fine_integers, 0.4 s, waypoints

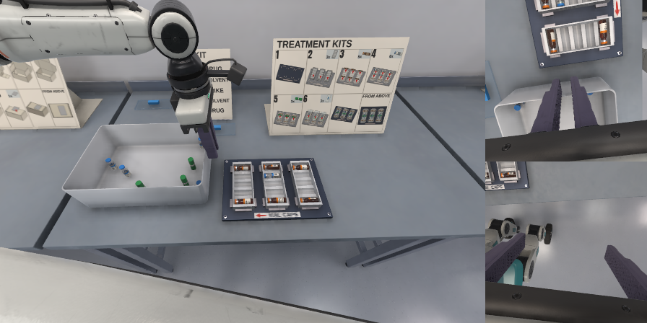R 290 -329 322, 0 0 -100, 0 -100 0, 128. L 439 141 133, 2 -8 -100, -98 -20 0, 16. Base. Head 10 52. Camera 144 13 488, 60 11 -79, 17 -98 0
28995,-32926,32234,31414,1,5,12800,43900,14072,13349,23908,-19575,1055,1607,0,0,0,1746,9097

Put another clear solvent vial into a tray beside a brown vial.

28991,-32913,32215,31416,-1,0,12800,42319,25185,12743,25872,-21187,-4961,2541,12,-8,-5,1745,9097
